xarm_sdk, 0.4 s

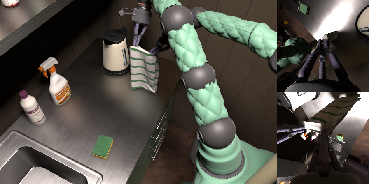R 317 534 1188, -21 61 -76, 26 -72 -65, 4. L 329 630 1196, -58 -1 -82, 41 86 -30, 4. Camera -424 252 1857, 58 28 -77, 44 -90 0
right.set_servo_cartesian([317.3, 534.2, 1188.0, -139.6, -0.5, 19.5])
right.set_gripper_position(35)
left.set_servo_cartesian([329.2, 630.3, 1196.1, -160.0, -29.6, 144.4])
left.set_gripper_position(37)

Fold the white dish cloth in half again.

right.set_servo_cartesian([317.5, 531.2, 1187.8, -140.1, -0.2, 19.6])
right.set_gripper_position(2)
left.set_servo_cartesian([329.1, 632.8, 1197.8, -160.7, -29.9, 144.7])
left.set_gripper_position(0)
